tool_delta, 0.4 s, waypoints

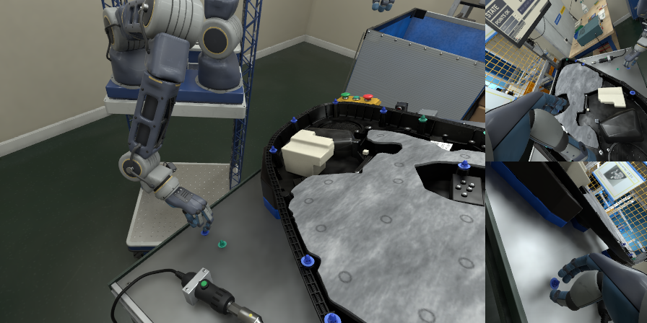R -54 613 439, 24 95 -21, 90 -30 -31, 22, tips 12 22 104, 20 57 105, 6 56 105, -9 34 56. L 310 133 751, 0 100 0, -7 0 100, 81, tips 13 10 103, 18 -89 104, 3 -89 105, -11 -90 102. Camera 1463, 6 66 75, 100 -9 0

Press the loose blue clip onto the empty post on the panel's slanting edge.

R499507515500500500498t500501500i500498500m500499500r500500500 L500500500500500500500
